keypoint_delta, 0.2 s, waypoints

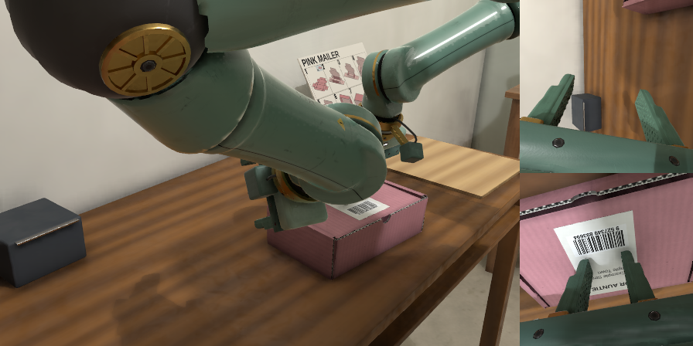R 153 372 817, -17 96 20, -76 0 -65, 34. L -3 282 624, -36 52 77, 22 85 -47, 70. Base. Camera 463, 0 38 92, 100 0 0

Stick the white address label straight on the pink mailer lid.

R513502485501499500501499500 L500500500 B500500500
